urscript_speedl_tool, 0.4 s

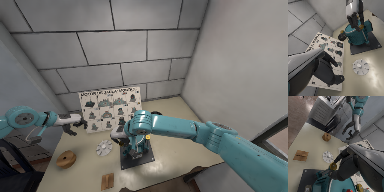R -111 477 220, 0 100 0, -95 0 32, 17, tips 15 25 124, 15 69 125, 6 44 74. L -337 460 278, 0 100 0, -70 0 -72, 21, tips 15 -22 125, 15 -71 125, 6 -44 74. Base. Camera 1432, 0 63 78, 100 0 0

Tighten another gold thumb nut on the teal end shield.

speedl(in_tool([0.001, 0.003, 0.000, 0.00, 0.00, 0.00]), a=5) # right
rq_move(226) # right
set_thumb([0.000, 0.005, 0.000]) # right
set_index([0.001, -0.016, 0.000]) # right
set_middle([0.000, 0.000, 0.000]) # right
speedl(in_tool([0.000, 0.000, 0.000, 0.00, 0.00, 0.00]), a=5) # left
rq_move(199) # left
set_thumb([0.000, 0.000, 0.000]) # left
set_index([0.000, 0.000, 0.000]) # left
set_middle([0.000, 0.000, 0.000]) # left
set_base([0.000, 0.000, 0.000])
